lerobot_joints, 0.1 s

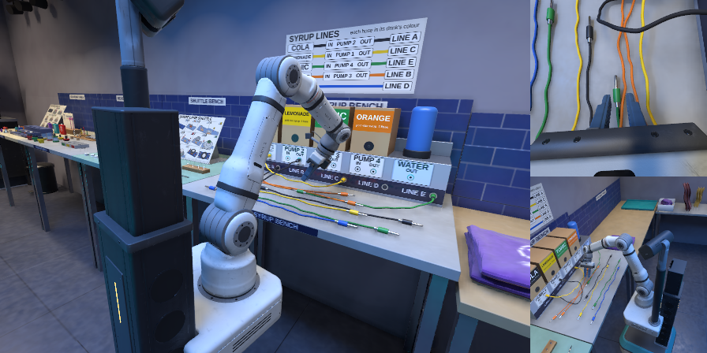R joints 3 18 102 31 70 -118, 539 87 72, -9 49 -87, 98 20 1, 23. Torso joints 331. Base. Camera -331 -458 348, 72 64 -27, 67 -74 4
{"j1.pos": 2.6, "j2.pos": 18.3, "j3.pos": 101.9, "j4.pos": 31.1, "j5.pos": 70.3, "j6.pos": -117.6, "grip.pos": 21, "t1.pos": 330.9, "forward.pos": 0.0, "left.pos": 0.0, "turn_left.pos": 0.0}

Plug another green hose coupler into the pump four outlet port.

{"j1.pos": 1.5, "j2.pos": 18.8, "j3.pos": 103.3, "j4.pos": 31.2, "j5.pos": 69.0, "j6.pos": -119.3, "grip.pos": 21, "t1.pos": 330.9, "forward.pos": -0.1, "left.pos": 0.0, "turn_left.pos": 0.0}
